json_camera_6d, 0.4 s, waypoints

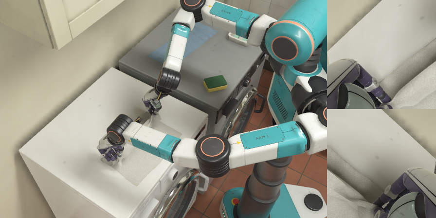R -34 16 1468, 21 74 64, -80 -25 55, 0, tips 17 49 117, 23 60 122, 4 56 122, -13 52 120, -28 54 107. L -172 168 1338, 21 73 65, 80 26 -55, 0, tips 17 -41 122, 22 -52 120, 5 -48 123, -12 -48 120, -28 -50 106. Camera 1207, 0 -65 -76
{"right": {"position": [-0.034, 0.016, 1.468], "rotation": [-0.566, 0.626, -0.536, -0.798, -0.253, 0.546], "gripper": 0.000, "thumb": [0.017, 0.049, 0.117], "index": [0.023, 0.060, 0.122], "middle": [0.004, 0.056, 0.122], "ring": [-0.013, 0.052, 0.120], "little": [-0.028, 0.054, 0.107]}, "left": {"position": [-0.172, 0.168, 1.338], "rotation": [0.567, -0.628, 0.532, 0.797, 0.257, -0.546], "gripper": 0.000, "thumb": [0.017, -0.041, 0.122], "index": [0.022, -0.052, 0.120], "middle": [0.005, -0.048, 0.123], "ring": [-0.012, -0.048, 0.120], "little": [-0.028, -0.050, 0.106]}}

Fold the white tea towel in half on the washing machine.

{"right": {"position": [-0.032, 0.017, 1.468], "rotation": [-0.559, 0.631, -0.539, -0.801, -0.241, 0.548], "gripper": 0.000, "thumb": [0.019, 0.067, 0.107], "index": [0.020, 0.041, 0.116], "middle": [0.004, 0.049, 0.119], "ring": [-0.013, 0.053, 0.120], "little": [-0.028, 0.054, 0.107]}, "left": {"position": [-0.171, 0.170, 1.337], "rotation": [0.567, -0.627, 0.534, 0.795, 0.248, -0.554], "gripper": 0.000, "thumb": [0.020, -0.072, 0.103], "index": [0.019, -0.036, 0.112], "middle": [0.005, -0.037, 0.117], "ring": [-0.012, -0.048, 0.120], "little": [-0.028, -0.051, 0.106]}}
